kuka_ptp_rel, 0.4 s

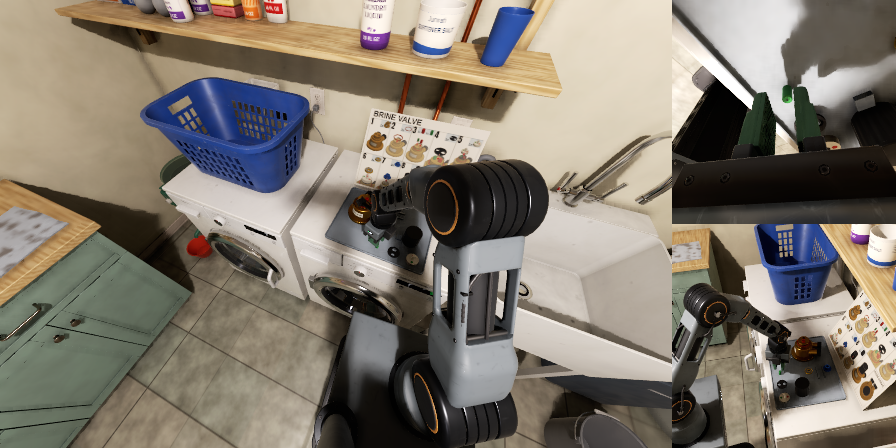R joints -27 31 113 0 36 -37, 434 188 55, 0 0 -100, 89 -45 0, 21. Torso joints 530. Base. Camera 9 190 698, 55 19 -81, 32 -95 0

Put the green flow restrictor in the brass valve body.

PTP_REL {A1 0.14, A2 1.87, A3 -0.24, A4 0.00, A5 -1.64, A6 -0.13}
